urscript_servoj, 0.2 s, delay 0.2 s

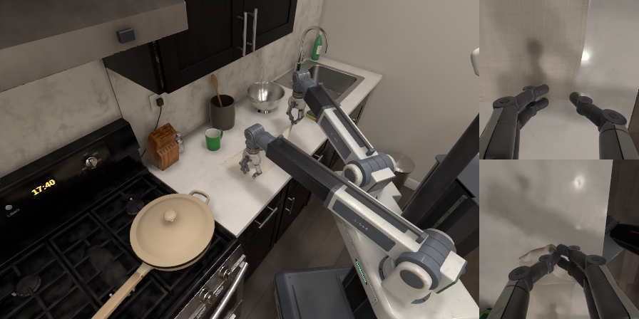R joints 74 103 109 -1 -104 151, 185 -664 133, -2 2 -100, -70 71 3, 0, tips 0 -6 146, 12 4 147, -12 3 147. L joints -55 92 267 0 -90 5, 449 -401 36, 2 -3 -100, -65 76 -3, 31, tips 0 24 146, 12 -23 146, -12 -23 146. Torso joints 665. Camera 610 447 952, -9 -71 -69, -99 11 2
servoj([1.2988, 1.7937, 0.109, -0.0115, -1.8186, 2.6336]) # right
rq_move(255) # right
set_thumb([0.000, -0.006, 0.146]) # right
set_index([0.012, 0.004, 0.147]) # right
set_middle([-0.012, 0.003, 0.147]) # right
servoj([-0.9603, 1.6007, 0.267, 0.0007, -1.5642, 0.0937]) # left
rq_move(193) # left
set_thumb([0.000, 0.024, 0.146]) # left
set_index([0.012, -0.023, 0.146]) # left
set_middle([-0.012, -0.023, 0.146]) # left
set_torso([0.665])

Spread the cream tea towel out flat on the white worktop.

servoj([1.3089, 1.7949, 0.113, -0.0124, -1.8188, 2.6236]) # right
set_thumb([0.000, 0.001, 0.143]) # right
set_index([0.012, -0.002, 0.145]) # right
set_middle([-0.012, -0.002, 0.145]) # right
servoj([-0.9646, 1.5832, 0.267, 0.0024, -1.5392, 0.0543]) # left
set_index([0.012, -0.023, 0.147]) # left
set_middle([-0.012, -0.023, 0.147]) # left
